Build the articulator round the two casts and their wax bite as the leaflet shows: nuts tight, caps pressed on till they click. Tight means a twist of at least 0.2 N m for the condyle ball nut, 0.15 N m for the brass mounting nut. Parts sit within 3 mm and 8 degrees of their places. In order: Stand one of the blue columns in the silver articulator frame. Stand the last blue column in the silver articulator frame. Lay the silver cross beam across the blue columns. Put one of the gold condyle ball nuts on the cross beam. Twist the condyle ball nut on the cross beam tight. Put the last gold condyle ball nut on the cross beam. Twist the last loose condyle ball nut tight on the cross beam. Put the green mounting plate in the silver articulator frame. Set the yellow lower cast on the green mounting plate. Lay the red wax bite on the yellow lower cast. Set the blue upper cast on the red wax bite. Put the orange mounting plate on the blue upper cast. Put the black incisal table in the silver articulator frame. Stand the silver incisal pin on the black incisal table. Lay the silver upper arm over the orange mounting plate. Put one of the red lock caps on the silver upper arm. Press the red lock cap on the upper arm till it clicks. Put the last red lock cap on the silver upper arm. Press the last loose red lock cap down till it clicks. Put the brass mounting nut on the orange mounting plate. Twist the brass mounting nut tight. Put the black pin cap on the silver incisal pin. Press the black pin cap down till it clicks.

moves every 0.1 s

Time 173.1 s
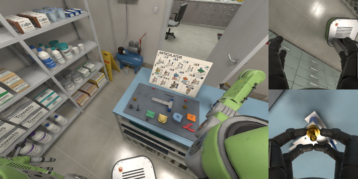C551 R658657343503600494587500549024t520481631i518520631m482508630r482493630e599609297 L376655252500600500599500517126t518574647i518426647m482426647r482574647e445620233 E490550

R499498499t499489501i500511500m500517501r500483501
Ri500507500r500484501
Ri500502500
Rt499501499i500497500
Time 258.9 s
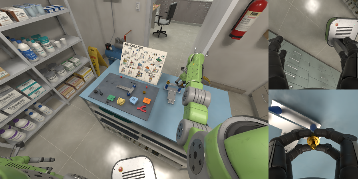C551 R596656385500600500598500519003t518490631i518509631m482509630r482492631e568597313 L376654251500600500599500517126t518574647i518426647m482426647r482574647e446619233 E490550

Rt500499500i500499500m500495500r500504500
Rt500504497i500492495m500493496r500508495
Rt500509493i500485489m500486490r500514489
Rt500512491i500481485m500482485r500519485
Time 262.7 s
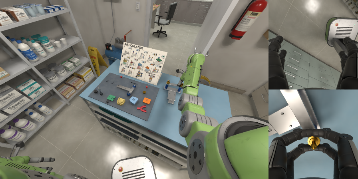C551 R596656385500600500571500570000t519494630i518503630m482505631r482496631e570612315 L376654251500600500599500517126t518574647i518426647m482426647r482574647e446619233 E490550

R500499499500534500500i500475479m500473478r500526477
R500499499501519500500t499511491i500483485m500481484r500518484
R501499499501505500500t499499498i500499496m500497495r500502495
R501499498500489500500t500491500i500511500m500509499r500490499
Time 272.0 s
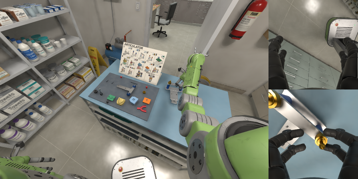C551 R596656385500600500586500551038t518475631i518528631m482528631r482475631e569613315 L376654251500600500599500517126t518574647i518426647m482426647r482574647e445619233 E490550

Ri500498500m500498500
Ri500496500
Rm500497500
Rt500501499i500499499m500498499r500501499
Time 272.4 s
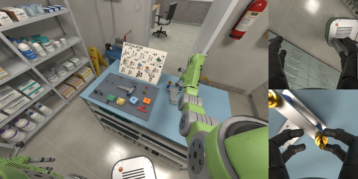C551 R596656385500600500586500552035t518475631i518526630m482527631r482475631e569613315 L376654251500600500599500517126t518574647i518426647m482426647r482574647e445619233 E490550

Rt500503498i500497498m500495498r500505498
Rt500505498i500494498m500492497r500508497
R500499498500488500500i500494498
R501499497500470499500t500498501i500501501m500501501r500496501
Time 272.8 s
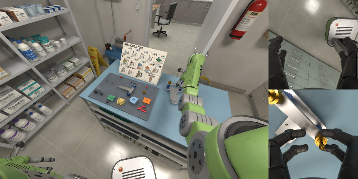C551 R597656385500600500578500562026t518479629i518521628m482522629r482482628e569613315 L376654251500600500599500517126t518574647i518426647m482426647r482574647e445619233 E490550

R502498497499458499500i500504502r500494502
R503498498499454498500m500504502
R503498500499454498500i500502501m500503501r500497501
R503499501500454498500
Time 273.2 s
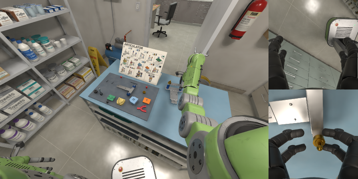C551 R598656385502600499522500598034t518475630i518525630m482526631r482475630e569612315 L376654251500600500599500517126t518574647i518426647m482426647r482574647e445619233 E490550

R503499502500453498500m500501500
R504498503500454497500m500499499
R502498504501454498500
R501499505501454498500t500501500m500499500
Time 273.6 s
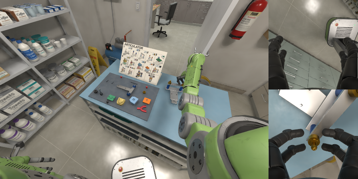C551 R600656387505600503454499589034t518475630i518525630m482525630r482475630e569611315 L376654251500600500599500517126t518574647i518426647m482426647r482574647e446619233 E490550

R501499504501466498500t500505500i500495500m500495500r500505500
R500498502501485499500
Rm500495500
R499499499500500500500t500502500i500495500m500495500r500505500
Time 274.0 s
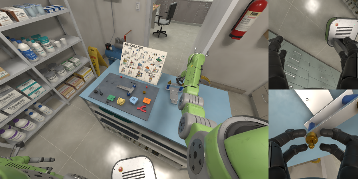C551 R600656388505600505436500577025t518480630i518521630m482521630r482480630e569611315 L376654251500600500599500517126t518574647i518426647m482426647r482574647e446619233 E490550

Rt500502500i500495500m500495500r500505500
Rt500502500i500495500m500495500
Rt500503500i500495500m500495500r500505500
Rt500503500i500495500m500495500r500505500
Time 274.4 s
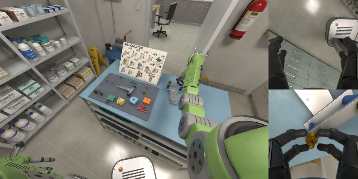C551 R600656388505600505436500577016t518482630i518515630m482515630r482485630e569611315 L376654251500600500599500517126t518574647i518426647m482426647r482574647e445619233 E490550

Rt500504500i500495500m500495500r500505500
Rt500504500i500495500m500495500r500505500
Rt500504500i500495500m500495500r500505500
Rt500504500i500495500m500495500r500505500
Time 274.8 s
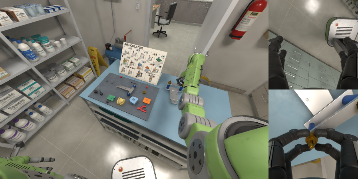C551 R600656388505600505436500577006t518487631i518509630m482509630r482491630e569611315 L376654251500600500599500517126t518574647i518426647m482426647r482574647e446619233 E490550

Rt500504500i500495500m500495500r500505500
Rt500500499i500498500m500498500r500502500
Rt500505496i500492495m500492495r500507495
Rt500508494i500488491m500488491r500512491
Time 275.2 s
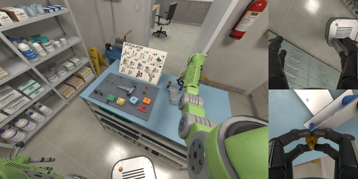C551 R600656388505600505436500577000t518489630i518504629m482506630r482494630e569611315 L376654251500600500599500517126t518574647i518426647m482426647r482574647e446619233 E490550

Ri500489492
Rt500508495i500490493m500487491r500513491
Rt500509494i500488491m500485489r500516489
Rt500510493i500486489m500482487r500518487
Rt500512492i500484487m500480484r500520484
Rt500509494i500487490m500484487r500516487
Rt500498500i500502498m500498496r500502496
Rt500487503i500517503m500514501r500486501
Rt500483504i500522503m500519502r500481502
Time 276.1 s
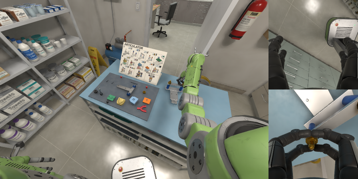C551 R600656388505600505436500577001t519489628i518505627m482507628r482493628e569611315 L376654251500600500599500517126t518574647i518426647m482426647r482574647e446619233 E490550

Rt500485504i500522504m500518503
Rt500493502i500512502
hold
Ri500501500
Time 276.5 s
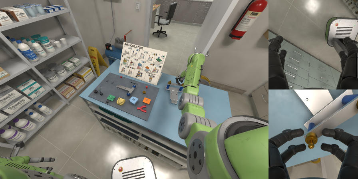C551 R600656388505600505436500577035t519474632i518525631m482524631r482475631e569611315 L376654251500600500599500517126t518574647i518426647m482426647r482574647e445619233 E490550

Rt500501499
hold
Rt500500499
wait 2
Rt500497499i500503500m500504500r500497500
Rt500496500i500504500r500496500
Rt500497500
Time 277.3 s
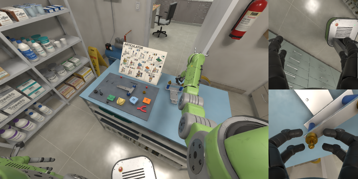C551 R600656388505600505436500577040t519472631i518527630m482528631r482472631e569611315 L376654251500600500599500517126t518574647i518426647m482426647r482574647e445619233 E490550

hold
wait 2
R501499499
R504499501
R507499503
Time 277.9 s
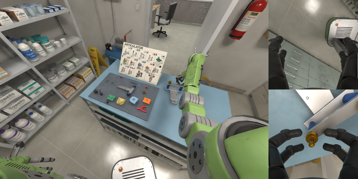C551 R601656389505600505436500577042t519471631i518529630m482529631r482471631e570610316 L376654251500600500599500517126t518574647i518426647m482426647r482574647e446619233 E490550

R507499504
R507498503
R504499501
hold
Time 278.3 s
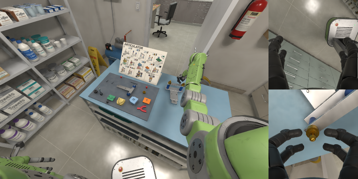C551 R603656390505600504436500577042t519471631i518529630m482529631r482471631e571607317 L376654251500600500599500517126t518574647i518426647m482426647r482574647e445619233 E490550

hold
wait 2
Rt500506500i500497500m500497500r500503500
Rt500508500i500495500m500495500r500505500
Rt500506500m500495500r500505500
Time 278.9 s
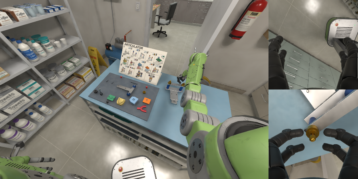C551 R603656390505600505436500577035t519476631i518527630m482527631r482473631e571608317 L376654251500600500599500517126t518574647i518426647m482426647r482574647e445619233 E490550

Ri500495500m500495500r500505500
Ri500495500m500495500r500505500
Ri500495500m500495500r500505500
Rt500502500i500495500m500495500r500505500
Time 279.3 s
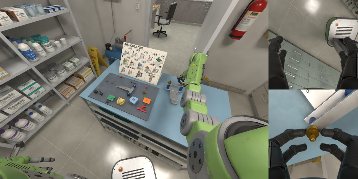C551 R603656390505600505436500577027t519478631i518521630m482521631r482479631e571608317 L376654251500600500599500517126t518574647i518426647m482426647r482574647e445619233 E490550

Rt500503500i500495500m500495500r500505500
Rt500504500i500495500m500495500r500505500
Rt500499500i500501500m500495500r500505500
Ri500501500m500495500r500505500
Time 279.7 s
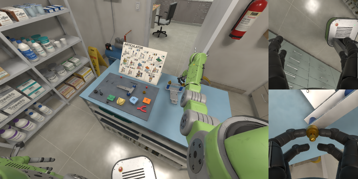C551 R603656390505600505436500577020t519481631i518517631m482515631r482485631e571608317 L376654251500600500599500517126t518574647i518426647m482426647r482574647e445619233 E490550

Rm500495500r500505500
Rm500495500r500505500
Rm500495500r500505500
Rm500495500r500505500
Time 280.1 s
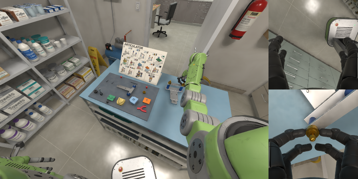C551 R603656390505600505436500577024t519479631i518519631m482510631r482490631e571608317 L376654251500600500599500517126t518574647i518426647m482426647r482574647e445619233 E490550

Rm500495500r500505500
Rt500507498i500494498m500494497r500505497
Rt500515493i500482491m500485489r500515489
Rt500504500i500499500m500498500r500502500
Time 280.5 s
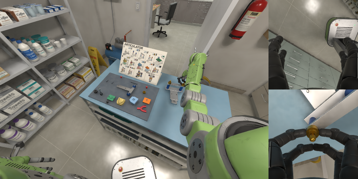C551 R603656390505600505436500577020t519482630i518517630m482506630r482494630e571608317 L376654251500600500599500517126t518574647i518426647m482426647r482574647e445619233 E490550

Rt500508496i500490495m500489494r500511494
Rt500515492i500479488m500480486r500520486
Rt500519487i500473480m500474477r500526477
Rm500475478r500525478
Rt499521487i500471480m500473478r500527478
hold
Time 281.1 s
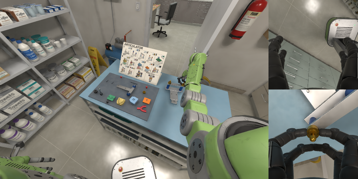C551 R603656390505600504436500577019t519483631i518517630m482504630r482495630e571608317 L376654251500600500599500517126t518574647i518426647m482426647r482574647e445619233 E490550

hold
Rr500525479
hold
hold
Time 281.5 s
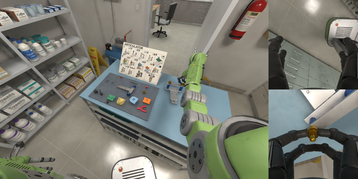C551 R603656390505600505436500577015t517484631i518516630m482503629r482497628e572608317 L376654252500600500599500517126t518574647i518426647m482426647r482574647e446619233 E490550

R501500499500506500500
R501500497500517500500
R502500496500524500500t502520486i500473481m500474479r500525481
R502500496500525500500
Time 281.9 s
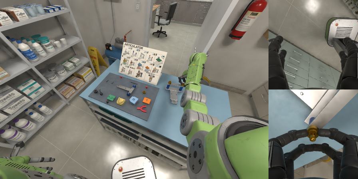C551 R604656389506600503457500590015t518484632i518515630m482503630r482497628e571608317 L376654252500600500599500517126t518574647i518426647m482426647r482574647e445619233 E490550

R501500496500519500500
R499500497500509500500
R499499498500503500500
hold
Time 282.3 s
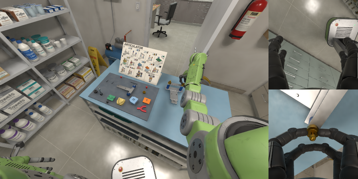C551 R604656389506600503468499595014t520485631i518515630m482503631r482497629e571608317 L376654251500600500599500517126t518574647i518426647m482426647r482574647e445619233 E490550

Rt498521486m500473477r500526479
R499499497500508500500
R499499495499518500500t498519487i500474484r500525481
R500499494498524500500
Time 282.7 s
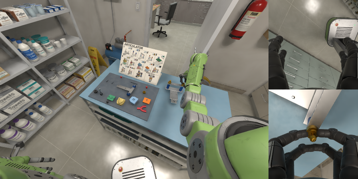C551 R604656388506600503485498599012t517486631i518514627m482504630r482498628e572609316 L376654251500600500599500517126t518574647i518426647m482426647r482574647e445619233 E490550

R500499495498526500500
R500500496498520499500t502519486
Ri500475486
R499501499497503498500i500483493
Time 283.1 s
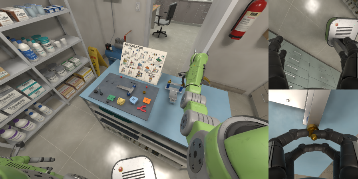C551 R605655387506600501506498600004t519486631i518506623m482504631r482498629e572609317 L376654252500600500599500517126t518574647i518426647m482426647r482574647e446619234 E490550

R499502501498501499500t500519486i500484493m500472476
Rt499519486i500486494m500473478r500525481
Rt499510494i500493498m500485491r500514492
Rt500500499i500499500m500499500r500501500
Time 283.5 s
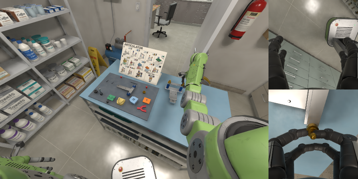C551 R605655387506600501507499600005t518484633i518505623m482505633r482497631e572609318 L376654252500600500599500517126t518574647i518426647m482426647r482574647e445619234 E490550

Rt500500499i500501500m500499499r500501499
Rt500499498i500503500m500501498r500499498
Rt500497499i500508503m500507498r500493498
Rt500492499i500516506m500515498r500485499
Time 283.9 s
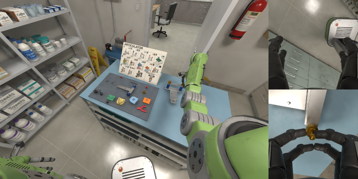C551 R605655387506600501507498600014t519479632i518509623m482509631r482492630e572609317 L376654252500600500599500517126t518574647i518426647m482426647r482574647e445619233 E490550

Rt500487499i500523507m500519499r500480501
Rt500488499i500527508m500518500r500481501
Rt500493500i500528508m500511500
Rt500500501i500508502
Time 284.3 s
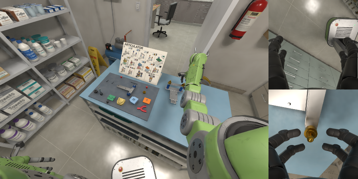C551 R604656387506600500507500600053t519468631i518537632m482528631r482472631e572608317 L376654251500600500599500517126t518574647i518426647m482426647r482574647e445619233 E490550

Ri500497500
Rt500503500i500491499
Rt500502499
hold
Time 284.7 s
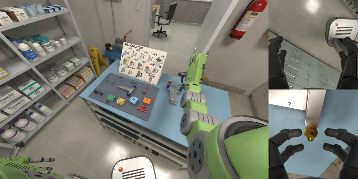C551 R605656387507600500507500600043t519471631i518530631m482529631r482471631e572608317 L376654251500600500598500517126t518574647i518426647m482426647r482574647e446619233 E490550

hold
R499499500500496500500
R499499500500489500500
R499499500500483500500
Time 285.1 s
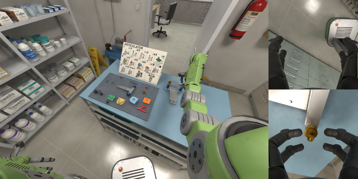C551 R604656387507600500496500600042t519471631i518529631m482529631r482471631e571608317 L376654251500600500599500517126t518574647i518426647m482426647r482574647e445619233 E490550

R499500500500481500500
R498500500500482500500
R498499500500483500500
R499499499501488500500
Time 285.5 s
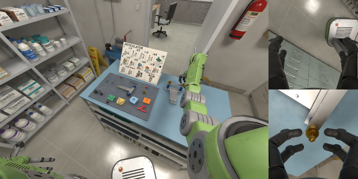C551 R604656388506600502470500595042t519471631i518529631m482529631r482471631e571609317 L376654251500600500599500517126t518574647i518426647m482426647r482574647e445619233 E490550

hold
R500499499500499500500
hold
R499499499i500499500m500499500r500501500
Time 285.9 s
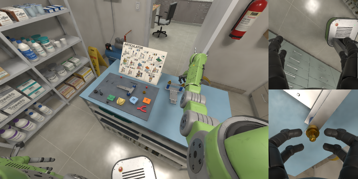C551 R604656388506600502468500595042t519471631i518529631m482529631r482471631e571609316 L376654251500600500599500517126t518574647i518426647m482426647r482574647e445619233 E490550

Rt500505500i500495500m500495500r500505500
hold
Ri500495500m500495500r500505500
Rt500503500i500495500m500495500r500505500
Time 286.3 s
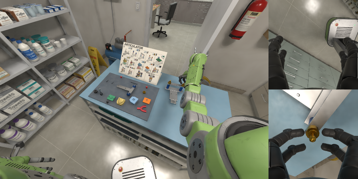C551 R604656388506600502468500595033t519476631i518524631m482524631r482476631e571609316 L376654251500600500599500517126t518574647i518426647m482426647r482574647e445619233 E490550

Rt500502499i500495500m500495500r500505500
Rt500502499i500495500m500495500r500505500
Rt500498499i500495500m500495500r500505500
Ri500495500m500495500r500505500
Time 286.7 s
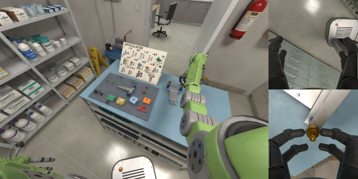C551 R604656388506600503468500595028t519476630i518520631m482518631r482482631e571609316 L376654251500600500599500517126t518574647i518426647m482426647r482574647e445619233 E490550

Ri500500499m500495500r500505500
Ri500501499m500495500r500505500
Rm500495500r500505500
Rm500495500r500505500
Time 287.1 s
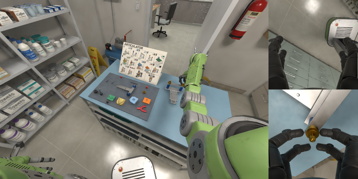C551 R604656388506600502468500595030t519474630i518521631m482513631r482487631e571609316 L376654251500600500599500517126t518574647i518426647m482426647r482574647e445619233 E490550

Rm500495500r500505500
Rm500495500r500505500
Rm500495500r500505500
Rm500495500r500505500
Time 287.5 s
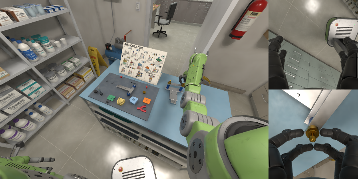C551 R604656388506600502468500595030t519474630i518521630m482507631r482493631e571609316 L376654251500600500599500517126t518574647i518426647m482426647r482574647e445619233 E490550

Rt500509498i500493497m500493496r500506496
Rt500508500i500497500m500497499r500503499
Rt500509500i500500501
Rt500504500i500498500m500497499r500503499
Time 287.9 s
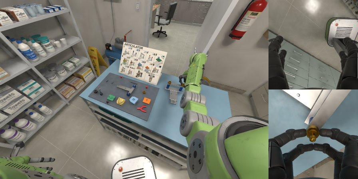C551 R604656388506600502468500595022t519482630i518520631m482506631r482494631e571609316 L376654251500600500599500517126t518574647i518426647m482426647r482574647e446619233 E490550

Rt500511495i500485493m500485490r500514491
Rt500517490i500474484m500476480r500524481
Rt500519488i500472481m500473477r500526478
hold
Rt499520488m500473477r500527478
Ri500472481
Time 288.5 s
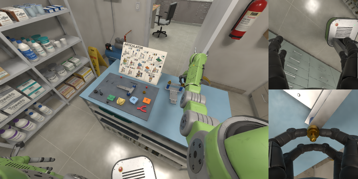C551 R604656388506600502468500595019t520483630i518518630m482504630r482495630e571609317 L376654252500600500599500517126t518574647i518426647m482426647r482574647e445619233 E490550

R500500499500502500500
R500500497500511500500
R501497496501521499500i500475484m500474480r500525483
R501497495501526499500
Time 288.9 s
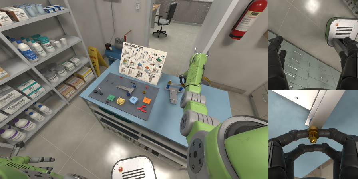C551 R604657387505600501483500599011t518487628i518514628m482503629r482497627e571609316 L376654251500600500599500517126t518574647i518426647m482426647r482574647e445619233 E490550

R500497496500524499500i500476485m500473479
R500497497500515498500t501517490i500475485
R499497499
Ri500475484r500525481
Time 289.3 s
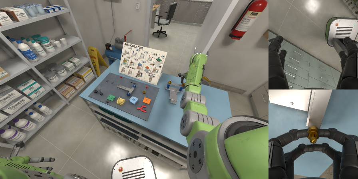C551 R604657386506600500504500600010t519487629i518514628m482504630r482497628e571609316 L376654251500600500599500517126t518574647i518426647m482426647r482574647e445619233 E490550

hold
hold
R499498499500501499500
R500498498500503499500m500472478
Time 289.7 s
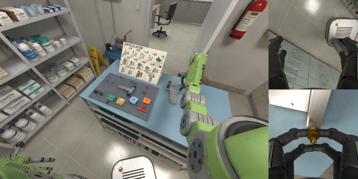C551 R604656386506600500506500600011t519487629i518514628m482504630r482497628e571609316 L376654251500600500599500517126t518574647i518426647m482426647r482574647e445619233 E490550

R499498497500511499500
R499498496500520499500
R498498495500525499500
R498498495500524499500t499517490
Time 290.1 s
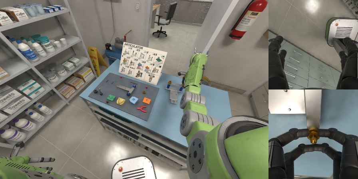C551 R604657385506600499530499595011t519487628i518514629m482503630r482497628e571610316 L376654251500600500599500517126t518574647i518426647m482426647r482574647e445619233 E490550

R498497496499515499500r500526481
R500497497i500475483
R500497498500501500500t500511492i500481487
Rt500508497i500487494m500477480r500522483
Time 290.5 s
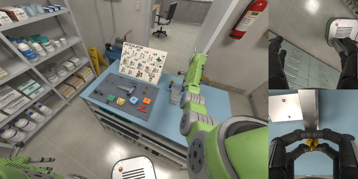C551 R604657384507600497543500591000t519496624i518503623m482504631r482497629e571610316 L376654251500600500599500517126t518574647i518426647m482426647r482574647e445619232 E490550

Rt500509496i500486493m500475478r500523482
R499495499t500508497i500488494m500477481r500521485
Rt500507497i500490495m500479484r500519487
Rt500506497i500491495m500480485r500517488
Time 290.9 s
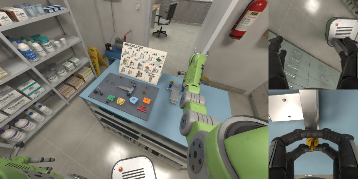C551 R604657384507600497542500591000t519495627i518502625m482504630r482498628e571610316 L376654251500600500599500517126t518574647i518426647m482426647r482574647e445619233 E490550

Rr500518488
Rm500480485r500517488
Rt500499500i500500499m500491492r500506495
Rt500486504i500516504m500511499r500487501
Rt500477505i500526506m500523501r500474503
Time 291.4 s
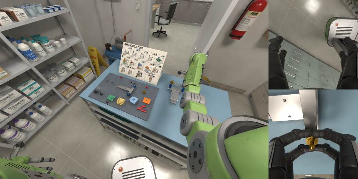C551 R604656385507600497543500591004t519488629i518508627m482508629r482494627e571610316 L376654251500600500599500517126t518574647i518426647m482426647r482574647e445619233 E490550

Rt500480503i500524505m500523501r500475503
Rt500487502r500479502
Rm500508500r500491500
Rr500497500
